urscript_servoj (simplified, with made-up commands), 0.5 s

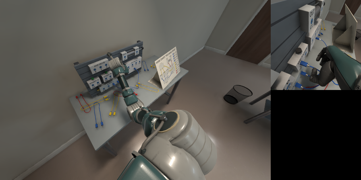R joints 35 16 17 86 -23 -91 78, 610 -471 954, 46 2 -89, -14 -99 -9, 14, tips 18 27 107, 17 67 108, 7 44 74, -10 41 66, -21 39 60. Torso joints 727. Base. Head -50 48. Camera 104 -65 1447, 43 -51 -74, -77 -64 0
servoj([0.6098, 0.2747, 0.3032, 1.4990, -0.4011, -1.5959, 1.3685])
rq_move(219)
set_thumb([0.018, 0.027, 0.107])
set_index([0.017, 0.067, 0.108])
set_middle([0.007, 0.044, 0.074])
set_ring([-0.010, 0.041, 0.066])
set_little([-0.021, 0.039, 0.060])
set_torso([0.727])
set_base([0.000, 0.000, 0.0000])
set_head([-0.8743, 0.8363])

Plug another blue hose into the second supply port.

servoj([0.6093, 0.2731, 0.3026, 1.5048, -0.4022, -1.6014, 1.3674])
rq_move(218)
set_thumb([0.017, 0.027, 0.107])
set_ring([-0.010, 0.041, 0.065])
set_base([0.000, 0.000, 0.0002])
set_head([-0.8715, 0.8366])
